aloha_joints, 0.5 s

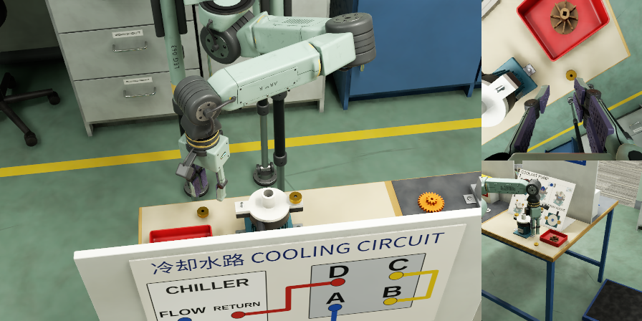R joints -46 111 77 113 66 93 -32, 633 -111 95, 0 0 -100, -63 -78 0, 40. Torso joints 554. Camera 1504 -140 1115, -67 8 -73, 17 98 -5
[-0.799, 1.931, 1.345, 1.977, 1.150, 1.629, -0.553, 0.33, 0.554]

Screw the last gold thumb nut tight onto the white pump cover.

[-0.762, 1.923, 1.438, 2.037, 1.195, 1.531, -1.208, 0.33, 0.555]
